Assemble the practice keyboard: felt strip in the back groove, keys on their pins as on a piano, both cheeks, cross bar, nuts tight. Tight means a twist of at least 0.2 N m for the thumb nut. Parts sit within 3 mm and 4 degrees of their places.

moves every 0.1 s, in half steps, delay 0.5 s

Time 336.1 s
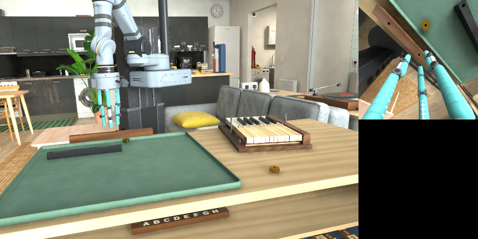C512 R430553509500600500523500403045e436423523

R501514499
R501514499
R500514500
R500516500
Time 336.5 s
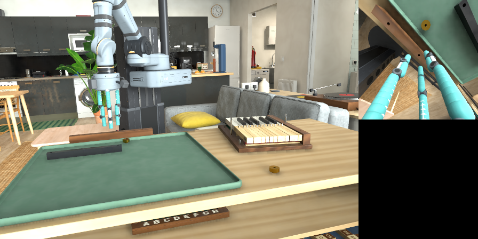C512 R430554509500600500524500403045e436423523

R500516500
R499514499
R500510500499500501500
R500510500
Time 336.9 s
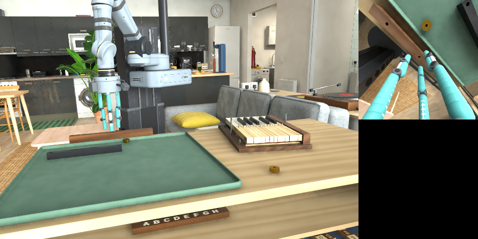C512 R430557509500600501524500403045e435425520

R501508499500500500500
R501506499
R501502501
hold
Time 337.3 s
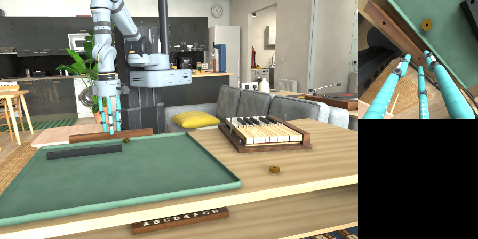C512 R430560509500600500523500403045e434428518

hold
hold
R500500500500500500482
hold
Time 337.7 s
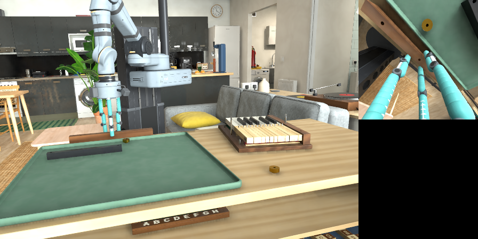C512 R430561509500600500523500403045e434429517

hold
hold
hold
hold
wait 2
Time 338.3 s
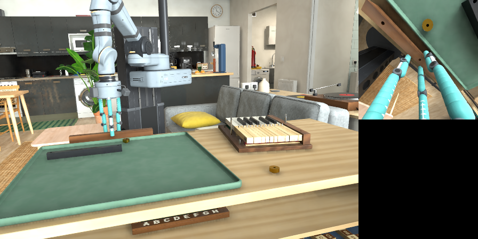C512 R431561509500600500524500403041e434429517

hold
hold
R499494499
R497486500
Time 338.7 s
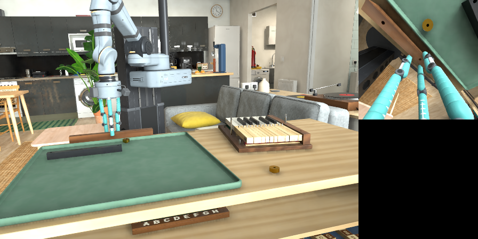C512 R431561509500600500524500403036e434429517

R500476500
R504468501
R514464497
R527462495500498500500
R549460488500496500500
R569458485500492500500
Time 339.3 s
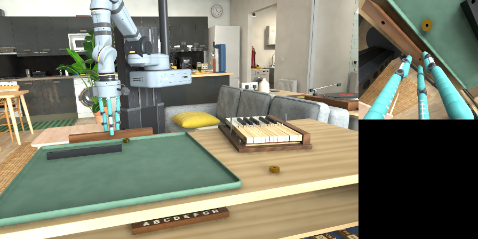C512 R430560509500600500523500403036e434428518

R580464484500484500500
R582472486500476500500
R579482486500468500500
R579488486501464499500
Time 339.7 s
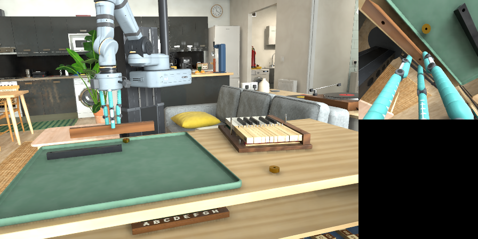C512 R433552508500600500524500403036e439422523

R580488484501462499500
R583486484499462499500
R582486486499464499500
R580484484500464500500
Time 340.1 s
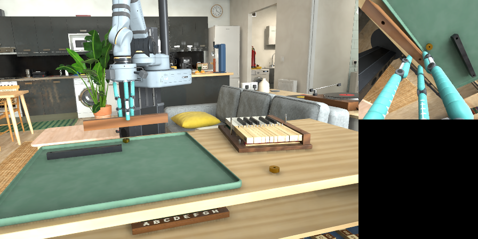C512 R450545505499600500535500406036e454416527

R579486486501464499500
R579488489500462497500
R582490491499462499500
R585492494499464499500
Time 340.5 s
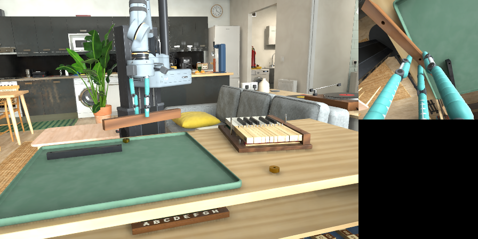C512 R467542501499600500560500420036e467415528

R586494495500464500500
R585496497500464500500
R588496502499466499500
R591494505500466497500
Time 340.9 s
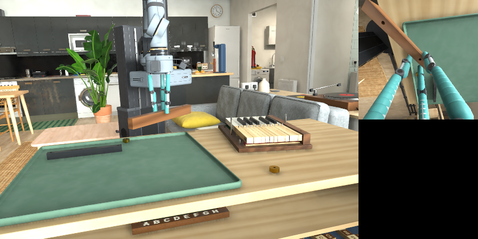C512 R487539498500600500582500443036e480415529

R591494505500464497500
R588496505500464500500
R584498504500466500500
R578496504499472499500
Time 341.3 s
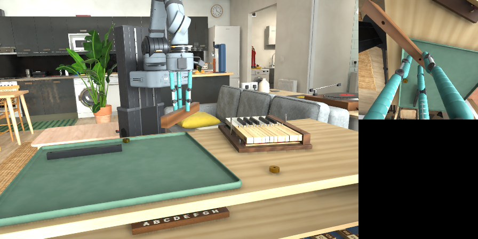C512 R506538496499600500595501468036e492417529

R568498506500484497500
R560500506
R555500508
R553502511
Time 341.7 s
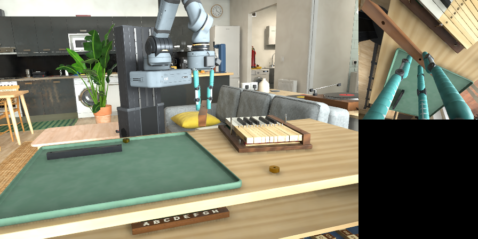C512 R523537497499600500600501491036e502419529

R540502507
R521504503499498499500
R507504498
R501502499500500500500
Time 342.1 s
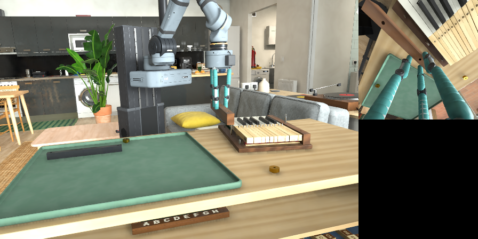C512 R540537498500600500600500505036e513422530

hold
R500500500
hold
hold
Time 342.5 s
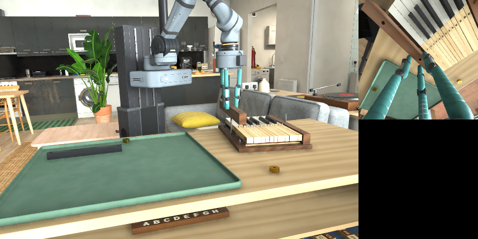C512 R547538500500600500600500505036e517423530

hold
hold
hold
R500500500
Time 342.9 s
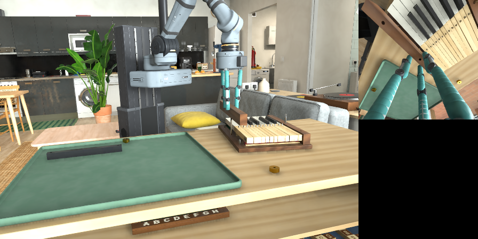C512 R548538499500600500600500505036e517424530

hold
R500502500
R500502500
R499504499
R499504499
R497504500
R497504500
R500504500
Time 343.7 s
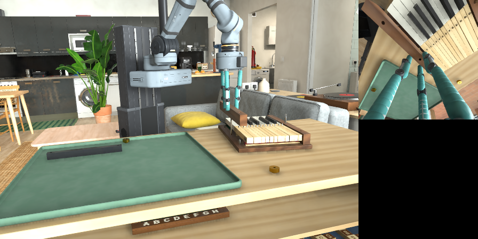C512 R548539499500600500600500505036e518424530

R500506500
R500508500
R500508500
R501508501
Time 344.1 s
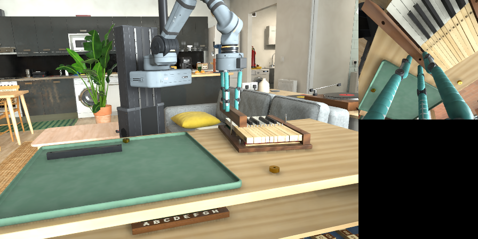C512 R547540499500600500600500505036e518424529

R500510500
R500510500
R500508500
R500508500
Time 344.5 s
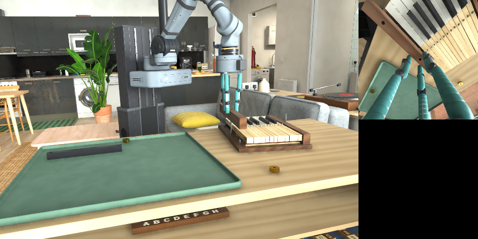C512 R547542499500600500600500505036e519425529

R500508500
R500508500
R500506500
R500504500
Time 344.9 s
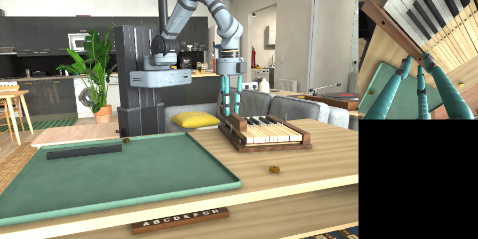C512 R547544499500600500600500505036e520426528

hold
hold
hold
R500500500
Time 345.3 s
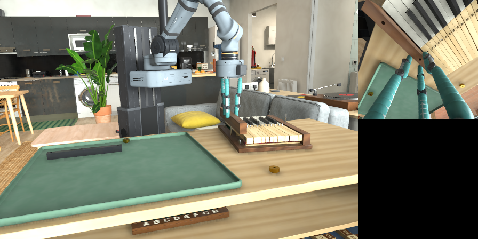C512 R547546499500600500600500505036e520427527

R500502500
R500504500
R499504501501500501500
R499506501
R500508500
R499508501
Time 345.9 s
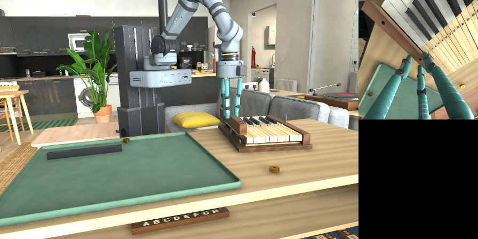C512 R547546499500600500600500505036e521428527

R499508501
R499508501
R500508500
R500508500
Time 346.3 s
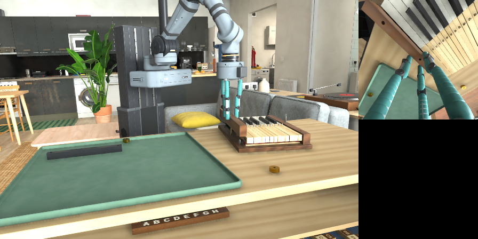C512 R547548499499600500600501505036e521428526

R499506499
R499506499
R500506500
R499504501
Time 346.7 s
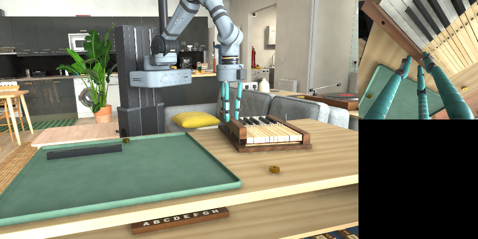C512 R547550500499600500600501505036e522430525

R499502501
hold
hold
hold
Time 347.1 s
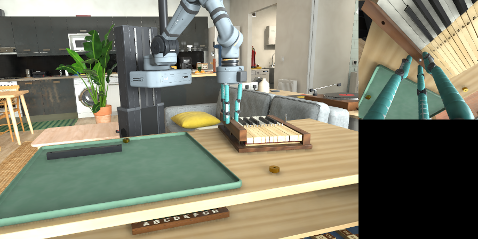C512 R547552499500600500600500505036e523431525

R500500500
R501500499
R501500499
R501502499
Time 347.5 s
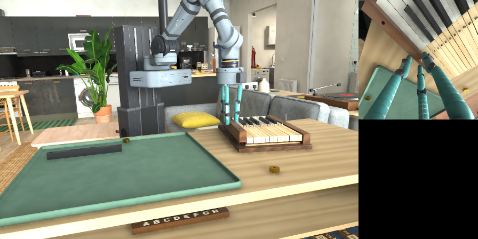C512 R547552499500600500600500505036e523431524

R500504500
R500504500
R500504500
R501504501
R501506501
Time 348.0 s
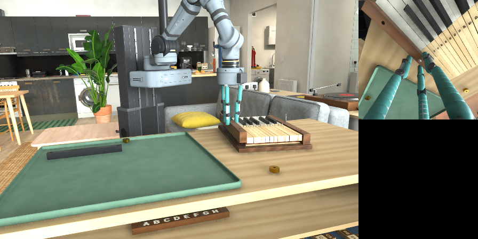C512 R548553499499600501600501505036e523432524

R500506500
R500504500
R500502500
R500502500
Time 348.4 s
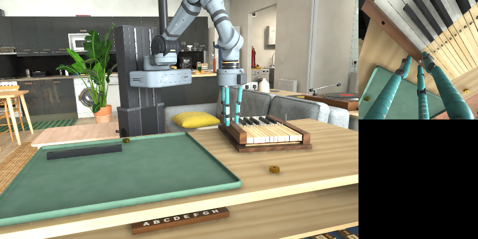C512 R548554499499600500600501505036e523432524

R500504500
R500504500
hold
hold
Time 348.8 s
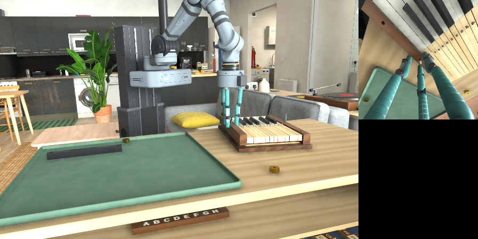C512 R548555499499600501600501505036e524433523

hold
hold
R500500500501500499514
R500500500501500499509
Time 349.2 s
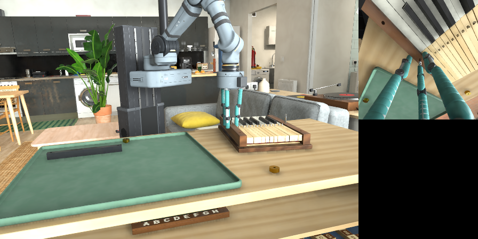C512 R548556499499600500600501505036e524433523

hold
hold
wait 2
R500494500
R501486499
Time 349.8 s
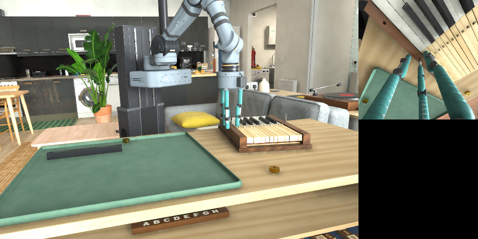C512 R548556499500600501600500505045e524434523

R501478499
R500470500
R500468503
R499468501
R493468499499502501500
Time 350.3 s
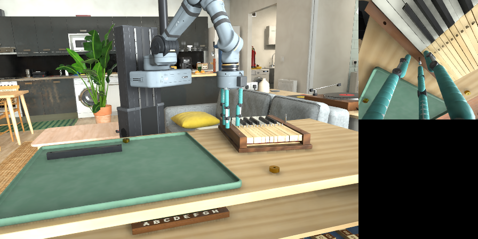C512 R548554499500600501600500505045e524433523

R483466495500506500500
R460472490500514500500
R437484480500520500500
R421496476500526500500e443490485
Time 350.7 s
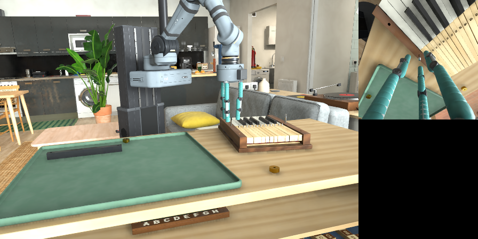C512 R548548499500600501600500505045e521429526

R418504476500528500500
R418506476500530500500
R417504475500530500500
R414502475501528501500
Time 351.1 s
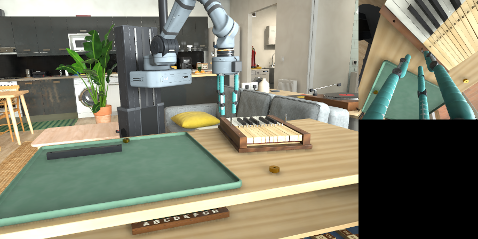C512 R541542498500600500600500498045e516425528

R413500473501528501500
R413500473500530500500
R414500472499530501500
R414504472499530501500
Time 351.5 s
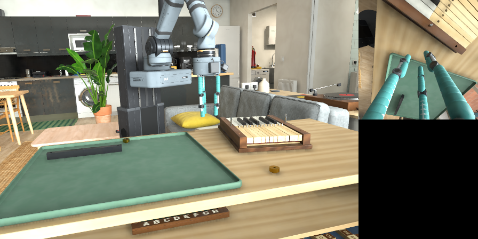C512 R521543492501600500596499474045e501423523

R414506472500530500500
R413504471501528501500
R413502471500528503500
R413504476499530501500
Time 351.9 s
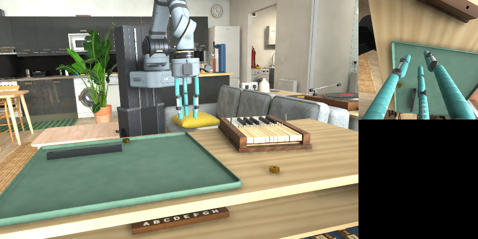C512 R502543487501600500588499453045e489422520

R412506481499530501500
R410504476500530500500
R411504472500528500500
R414504472499528501500
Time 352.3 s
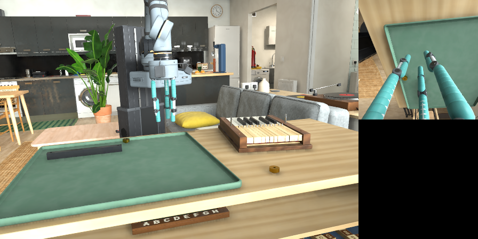C512 R483544480500600500575500434045e477423516

R414504472499528501500
R414510475499528501500
R416514476499524501500
R416520476500522500500
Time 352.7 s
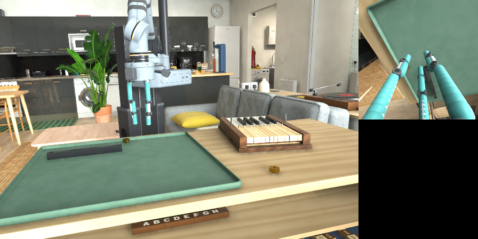C512 R465545476501600500561500421045e467425514

R414522475500520500500
R414524475499518501500
R421522476499518501500
R450522483499512501500
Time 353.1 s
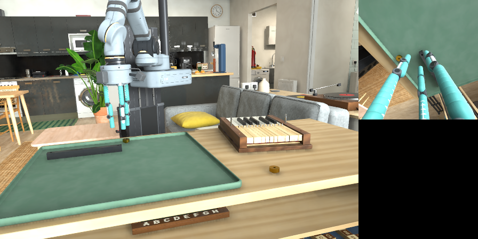C512 R446546471501600500543500410045e455429511

R478522491
R497516494
R500510497499500501500
hold
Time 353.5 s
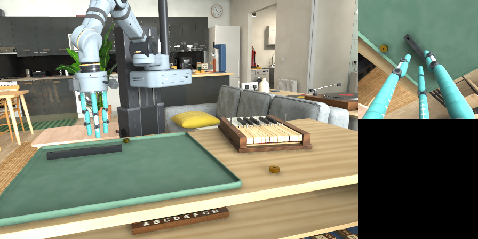C512 R426552465501600501527500404045e440438506

hold
hold
hold
R503504500500500500494
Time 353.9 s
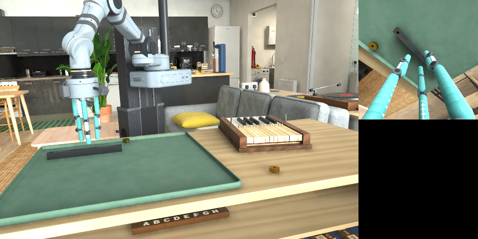C512 R423555464500600500525500403045e438441505

R503510500
R501516501
R500516500500502500500
R500516500
R499516501
